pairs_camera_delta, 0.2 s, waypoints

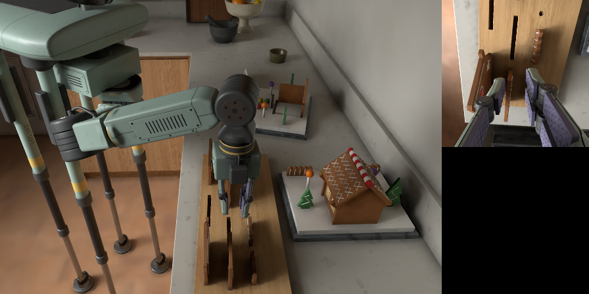R 28 120 731, 0 81 59, 99 -6 8, 26. Base. Camera 682, 0 -81 -59

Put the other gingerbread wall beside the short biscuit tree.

position x=-7 y=+39 z=-25 rotation rx=-0.5 ry=+3.6 rz=+2.6 | base forward=+0 left=+0 turn_left=+0.0
